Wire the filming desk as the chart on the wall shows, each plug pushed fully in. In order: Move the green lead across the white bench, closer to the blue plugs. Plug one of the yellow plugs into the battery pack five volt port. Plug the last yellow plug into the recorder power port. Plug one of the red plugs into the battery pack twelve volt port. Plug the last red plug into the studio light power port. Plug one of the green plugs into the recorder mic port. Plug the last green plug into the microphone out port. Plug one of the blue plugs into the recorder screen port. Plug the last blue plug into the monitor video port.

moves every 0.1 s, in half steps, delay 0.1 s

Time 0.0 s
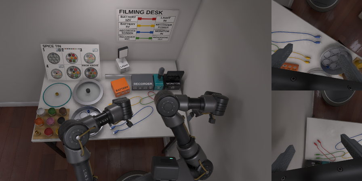C560 R611758361500600500408500461110e550690348 L500769354500600500408500461110e456687310

hold
R500496500 L500496500
R500486500e500488500 L500488500e500488500
R500474500e500474500 L500474500e500474500
R501462497e500462500 L499462498e500462500
R501452497e501454497 L499452498e501454497
R499446498e501450496 L499446498e502450495
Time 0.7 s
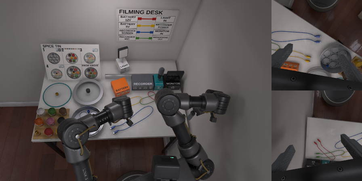C560 R611751361500600500408500461110e550683347 L500763354500600500408500461110e456680309

R500450500e501452497 L500448500e501452497
R500456500e500456500 L500456500e501458502
R500460500e501458502 L500460500e501460502
R500458500e500458500 L500458500e500458500
R500456500e500458500 L500456500e500458500
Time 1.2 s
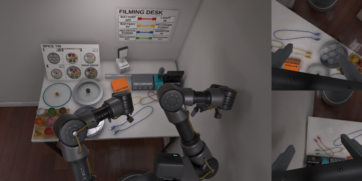C560 R611740361500600500408500461110e550673347 L499751354500600500408500461110e456671309

R500456500e500456500 L500456500e500456500
R500458500e501456502 L499458498e500456500
R500456500e500456500 L499456498e500456500
R500458500e500458500 L500458500e500458500
R500458500e500458500 L501458502e500458500
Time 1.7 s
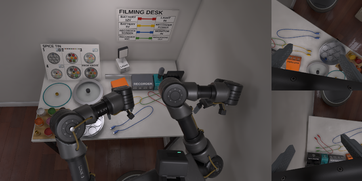C560 R611727361500600500408500461110e550660347 L499739354500600500408500461110e456657309

R500460500e499458503 L500460500e501458502
R499460498e499460503 L500460500e499458503
R499466498e498462505 L499466498e498462505
R500476500e499474504 L500478500e498474505
hold
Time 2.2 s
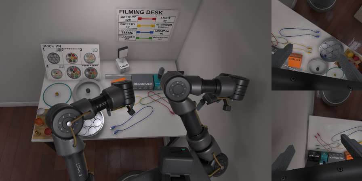C560 R611718361500600500408500461110e550650348 L499729354500600500408500461110e456647310

L500498500
hold
hold
hold
B500500501
